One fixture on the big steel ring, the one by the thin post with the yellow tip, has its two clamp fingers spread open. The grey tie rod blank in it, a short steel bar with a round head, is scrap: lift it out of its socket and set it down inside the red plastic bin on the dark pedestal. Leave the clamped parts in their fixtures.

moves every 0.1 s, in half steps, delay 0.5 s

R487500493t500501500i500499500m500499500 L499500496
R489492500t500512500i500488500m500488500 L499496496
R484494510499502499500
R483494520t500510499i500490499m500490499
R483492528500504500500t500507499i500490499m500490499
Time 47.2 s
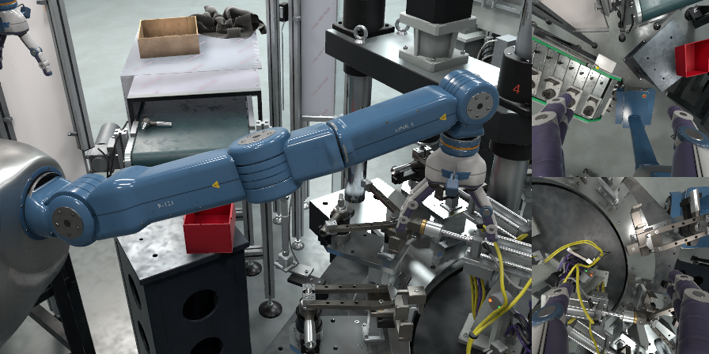C531 R572649455498600495404499529127t500425646i512574647m488574647e496609439 L346624597500600500596500471126t500575645i512426647m488426647e321561514

R481494532500504500500t500506500i500489500m500489500
R478494535500504500500t500506500i500488500m500488500
R474494539501506499500t500506500i500488500m500488500
R471492545501506499500t500507500i500488500m500488500
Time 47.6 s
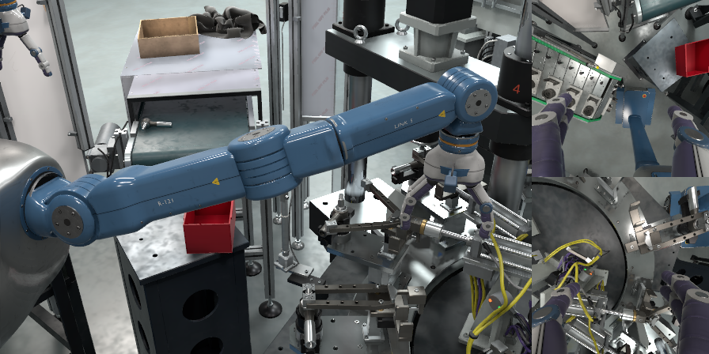C531 R572648457498600496405499530110t500436646i512562647m488562647e496608440 L346624597500600500596500471126t500575645i512426647m488426647e321561514

R470492549500506500500t500508500i500488500m500488500
R468494550500506500500t500509500i500488500m500488500
R464494555500508500500t500509500i500495500m500495500
R461494555500508500500t500509500i500495500m500495500
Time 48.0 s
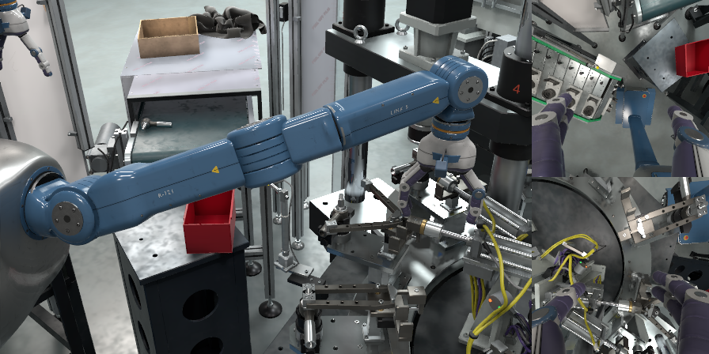C531 R571647466498600495406499533090t500443646i512550647m488550647e495606444 L346624597500600500596500471126t500575645i512426647m488426647e321561514

R458496552500508500500t500509500i500497500m500497500
R455500552500508500500t500501500i500499500m500499500
R453502549500508500500t500508499i500492499m500492499
R450506549501508501500t500505500i500499500m500499500
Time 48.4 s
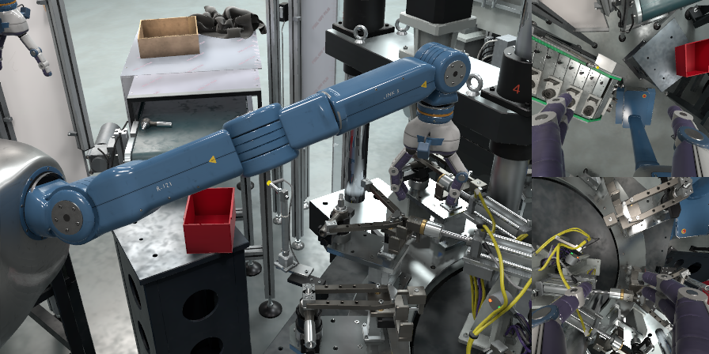C531 R567645478498600495407500537066t500453646i512536647m488536647e494603447 L346624597500600500596500471126t500575645i512426647m488426647e321560514

R446506547501508501500
R444508543501508501500t500506499i500497499m500497499
R446508539500508500500t500501500i500501500m500501500
R444508535499508501500
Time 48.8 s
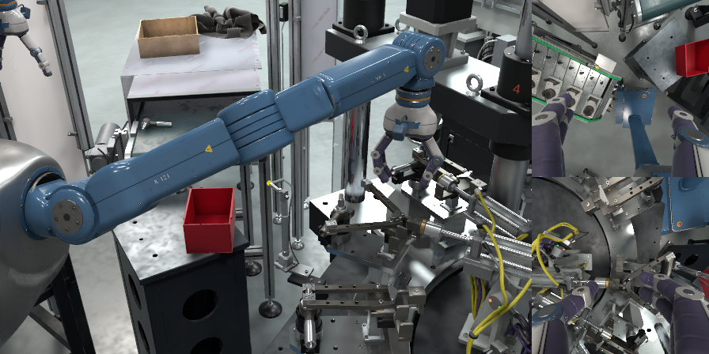C531 R560645491498600493410501543056t500460646i512533647m488533647e492599450 L346624597500600500596500471126t500575645i512426647m488426647e321560514

R442510529500508503500
R442512523501508501500
R443518516501508501500
R449526508500506503500
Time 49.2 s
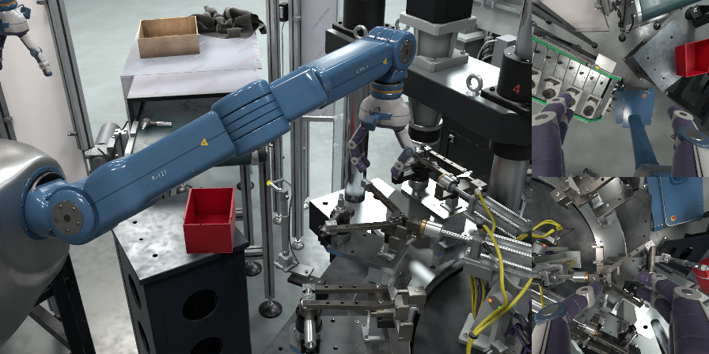C531 R550646504498600493412501547045t500468645i512530646m488530646e490595450 L346624597500600500596500471126t500575645i512426647m488426647e321561514

R458534502500504503500
R466538500
R475540494
R482540490
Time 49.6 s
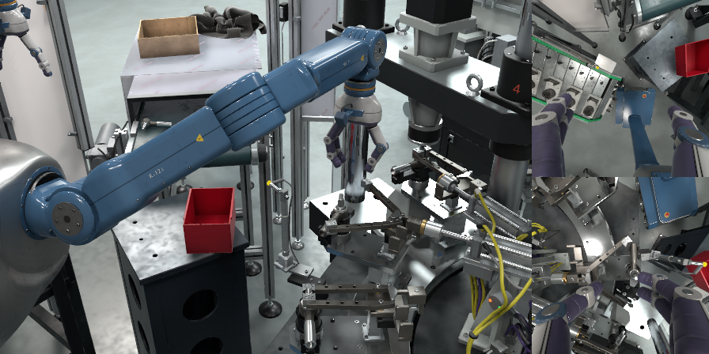C531 R539649512498600493415502552048t500467645i512531646m488531646e489592450 L346624597500600500596500471126t500575645i512426647m488426647e321561514

R487534487
R492526483
R493516484
hold
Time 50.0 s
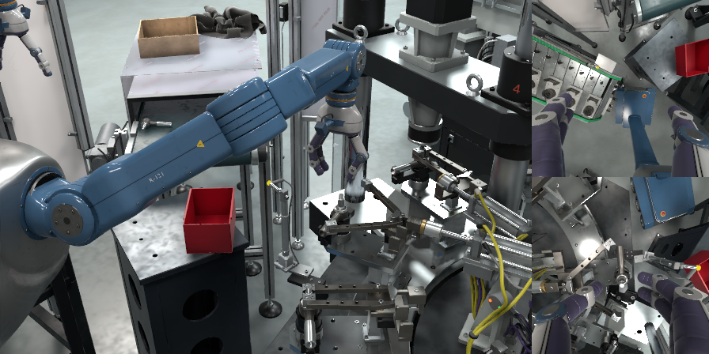C531 R532656515497600493416501554048t500467645i512532646m488532646e489593447 L346624597500600500596500471126t500575645i512426647m488426647e321561514

hold
hold
hold
R496496484
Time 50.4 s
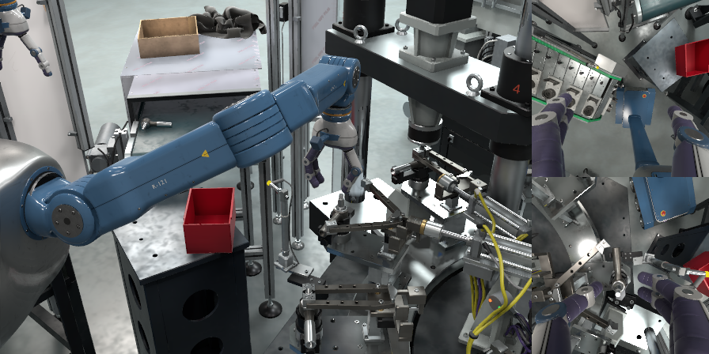C531 R530663515496600493416501554048t500467645i512532646m488532646e491597445 L346624597500600500596500471126t500575645i512426647m488426647e321561514

R497496483
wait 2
R495498486
R496504484
R497510483
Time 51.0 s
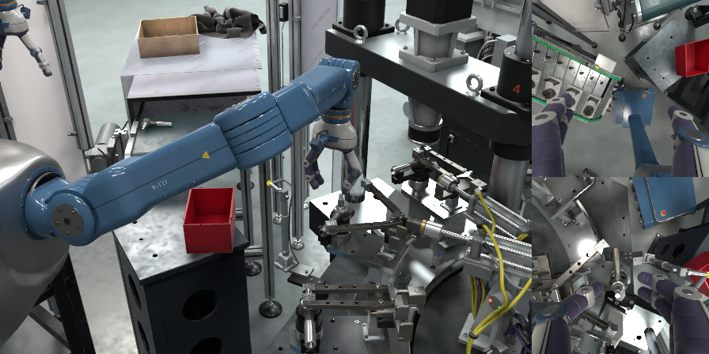C531 R530664515497600493416501554048t500467645i512532646m488532646e491597445 L346624597500600500596500471126t500575645i512426647m488426647e321561514

R497516480
R499522479
R497526480499500501500
R496528479
R496528479
